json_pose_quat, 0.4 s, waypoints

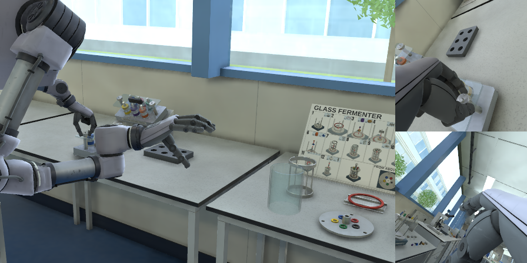R 323 -378 1103, 61 -61 -50, 35 -35 87, 96, tips 15 -12 123, 26 105 124, 5 106 125, -16 106 122, -40 102 103. L 404 499 912, 0 1 -100, -93 36 0, 18, tips 22 -31 124, 22 -65 125, 5 -63 125, -12 -43 55, -28 -40 51. Base. Camera -313 -1174 1425, 60 75 -27, 79 -62 3
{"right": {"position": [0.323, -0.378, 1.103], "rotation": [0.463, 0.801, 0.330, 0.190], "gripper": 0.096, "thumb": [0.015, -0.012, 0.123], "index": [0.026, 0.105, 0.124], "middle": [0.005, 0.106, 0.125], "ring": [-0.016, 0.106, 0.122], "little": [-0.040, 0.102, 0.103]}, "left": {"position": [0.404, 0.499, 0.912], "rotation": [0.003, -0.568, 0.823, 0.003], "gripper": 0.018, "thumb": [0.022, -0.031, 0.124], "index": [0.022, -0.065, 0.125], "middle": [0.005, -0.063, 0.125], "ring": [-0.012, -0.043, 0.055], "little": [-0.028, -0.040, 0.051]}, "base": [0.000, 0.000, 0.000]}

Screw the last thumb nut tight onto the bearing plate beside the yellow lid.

{"right": {"position": [0.323, -0.379, 1.103]}, "left": {"position": [0.404, 0.499, 0.911], "rotation": [0.002, -0.565, 0.825, 0.003], "gripper": 0.031, "thumb": [0.019, -0.023, 0.124], "index": [0.023, -0.072, 0.126], "middle": [0.005, -0.072, 0.125], "ring": [-0.012, -0.042, 0.057], "little": [-0.028, -0.040, 0.052]}}
